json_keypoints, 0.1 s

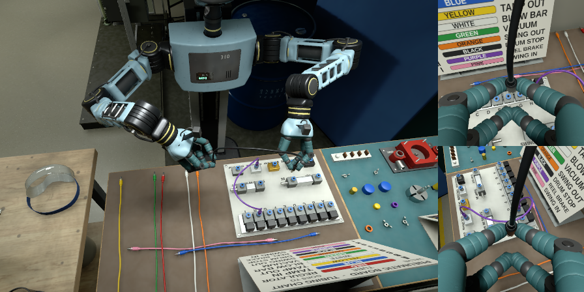R 554 -87 1158, 23 67 -71, 95 -32 0, 5, tips 19 -11 129, 19 10 131, -19 6 130, -19 -4 130. L 588 160 1148, 67 -14 -73, -21 -98 -1, 5, tips 19 11 130, 19 -10 130, -19 -4 130, -19 6 130. Base. Camera 934 -130 1786, -56 11 -82, 16 99 3
{"right": {"points": [526.8, -167.1, 1243.7, 542.2, -83.2, 1158.5, 565.5, -91.1, 1158.5], "thumb": [19.1, -10.6, 129.4], "index": [18.6, 10.3, 130.8], "middle": [-18.6, 5.6, 130.2], "ring": [-18.6, -3.9, 130.3]}, "left": {"points": [507.5, 176.1, 1236.0, 585.3, 147.4, 1148.4, 590.5, 171.7, 1148.6], "thumb": [18.5, 10.7, 130.0], "index": [18.6, -10.4, 130.4], "middle": [-18.6, -3.8, 130.2], "ring": [-18.6, 5.8, 130.2]}, "base": [0.0, 0.0, 0.000]}

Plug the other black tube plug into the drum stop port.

{"right": {"points": [509.8, -156.9, 1231.6, 543.5, -78.2, 1146.9, 560.9, -88.1, 1147.0], "thumb": [19.1, 9.5, 118.4], "index": [18.6, -24.7, 105.8], "middle": [-18.6, -26.8, 106.6], "ring": [-18.6, 29.0, 105.6]}, "left": {"points": [523.3, 168.1, 1185.0, 602.3, 143.2, 1097.7, 606.5, 162.8, 1098.2], "thumb": [18.6, -10.2, 118.9], "index": [18.6, 25.6, 104.4], "middle": [-18.6, 28.3, 105.6], "ring": [-18.6, -26.4, 106.6]}, "base": [0.2, -0.2, 0.000]}
